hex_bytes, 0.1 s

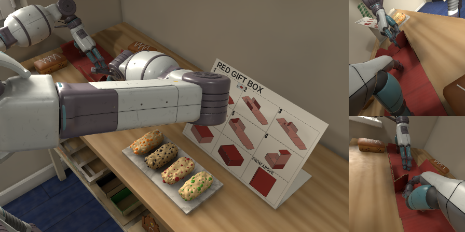R -241 912 1090, -21 98 -6, -6 5 100, 0, tips 44 96 117, 39 136 149, 8 50 81. L -377 926 1349, 11 98 14, -69 -3 72, 119, tips 16 16 150, 31 -149 144, 14 -162 145. Base. Camera 938, 0 68 73, 100 0 0

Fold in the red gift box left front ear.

81D81581283281C81BFFF8008008008008008008008008008008008008008008000008008008008008008007A8838821800800800
